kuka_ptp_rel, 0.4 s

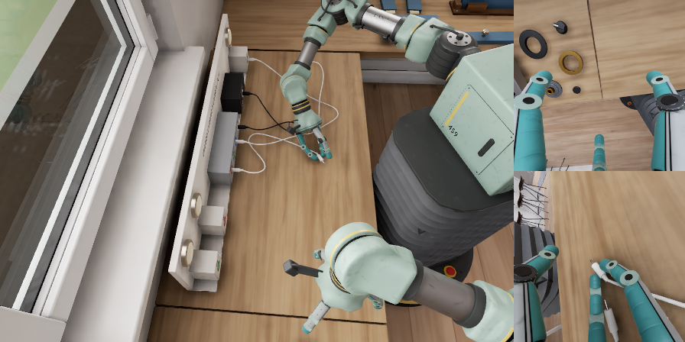R joints 88 66 -121 106 -55 55 -111, 373 -225 726, -14 74 -65, 12 -64 -76, 52, tips 0 -73 147, 15 0 151, -14 0 152. L joints 116 34 -102 76 -112 121 -91, 561 242 991, 0 0 -100, 0 -100 0, 142, tips 0 82 147, 71 -41 147, -71 -41 147. Torso joints 225. Base. Camera 716 337 1690, -11 -50 -86, -96 29 -4

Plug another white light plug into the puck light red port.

R: PTP_REL {A1 2.44, A2 1.14, A3 0.20, A4 1.49, A5 -1.15, A6 1.71, A7 1.83}
R: GRIP(53.2)
R: SET_index({index_x -2.7, index_y -3.0, index_z -0.8})
R: SET_middle({middle_x 2.8, middle_y -3.0, middle_z -0.8})
L: PTP_REL {A1 0.03, A2 0.06, A3 0.02, A4 0.12, A5 0.00, A6 0.00, A7 0.07}
